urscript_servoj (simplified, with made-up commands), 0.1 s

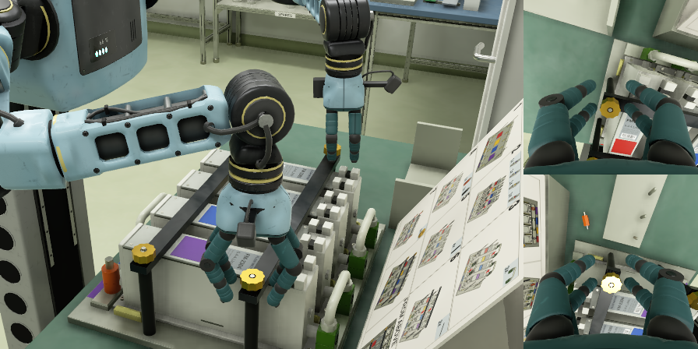R joints 70 59 -64 93 76 -101 -165, 507 -345 157, 2 -8 -100, -97 -26 0, 39, tips 19 -28 131, 19 27 131, -19 28 131, -19 -28 131. L joints 89 22 -88 85 84 -90 167, 520 57 157, 8 2 -100, 24 -97 0, 38, tips 19 27 131, 19 -27 131, -19 -28 131, -19 28 131. Torso joints 737. Base. Camera 710 -896 636, -29 82 -49, 94 35 3
right: servoj([1.2281, 1.0277, -1.1131, 1.6275, 1.3201, -1.7625, -2.8757])
right: rq_move(166)
right: set_thumb([0.019, -0.028, 0.131])
right: set_index([0.019, 0.027, 0.131])
right: set_middle([-0.019, 0.028, 0.131])
right: set_ring([-0.019, -0.028, 0.131])
left: servoj([1.5530, 0.3793, -1.5402, 1.4756, 1.4730, -1.5717, 2.9097])
left: rq_move(168)
left: set_thumb([0.019, 0.027, 0.131])
left: set_index([0.019, -0.027, 0.131])
left: set_middle([-0.019, -0.028, 0.131])
left: set_ring([-0.019, 0.028, 0.131])
set_torso([0.737])
set_base([0.000, 0.000, 0.0000])

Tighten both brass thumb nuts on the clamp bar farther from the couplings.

right: servoj([1.2258, 1.0281, -1.1129, 1.6279, 1.3206, -1.7618, -2.8668])
right: rq_move(180)
right: set_thumb([0.019, -0.022, 0.131])
right: set_index([0.019, 0.022, 0.131])
right: set_middle([-0.019, 0.022, 0.131])
right: set_ring([-0.019, -0.022, 0.131])
left: servoj([1.5538, 0.3799, -1.5398, 1.4771, 1.4743, -1.5732, 2.9018])
left: rq_move(184)
left: set_thumb([0.019, 0.021, 0.131])
left: set_index([0.019, -0.020, 0.131])
left: set_middle([-0.019, -0.022, 0.131])
left: set_ring([-0.019, 0.022, 0.131])
